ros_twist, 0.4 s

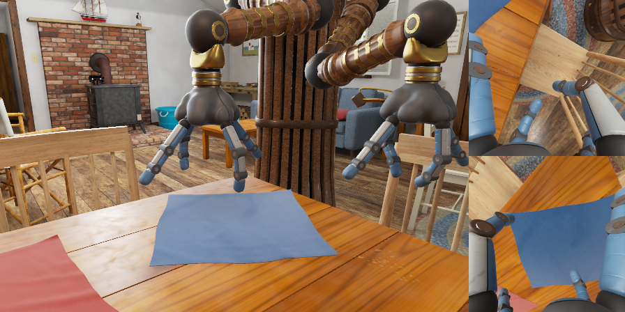R 782 -233 841, 0 0 -100, 67 75 0, 169, tips 0 -95 179, 146 0 158, 0 94 179, -146 0 158. L 772 174 850, 0 0 -100, -91 -42 0, 39, tips 0 30 179, 143 0 160, 0 -29 179, -143 0 160. Camera 1446 -97 1051, -96 -12 -25, -12 99 0

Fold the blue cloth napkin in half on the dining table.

right_twist: {linear: {x: 0.024, y: -0.019, z: 0.003}, angular: {x: 0.00, y: -0.01, z: -0.63}}
right_gripper: {position: 0.142}
right_thumb: {thumb_x: 0.000, thumb_y: 0.024, thumb_z: 0.000}
right_index: {index_x: 0.000, index_y: 0.000, index_z: 0.000}
right_middle: {middle_x: 0.000, middle_y: -0.037, middle_z: 0.000}
right_ring: {ring_x: 0.000, ring_y: 0.000, ring_z: 0.000}
left_twist: {linear: {x: 0.012, y: -0.064, z: 0.001}, angular: {x: 0.01, y: -0.01, z: -0.34}}
left_gripper: {position: 0.040}
left_thumb: {thumb_x: 0.000, thumb_y: 0.000, thumb_z: 0.000}
left_index: {index_x: 0.000, index_y: 0.000, index_z: 0.000}
left_middle: {middle_x: 0.000, middle_y: 0.000, middle_z: 0.000}
left_ring: {ring_x: 0.000, ring_y: 0.000, ring_z: 0.000}
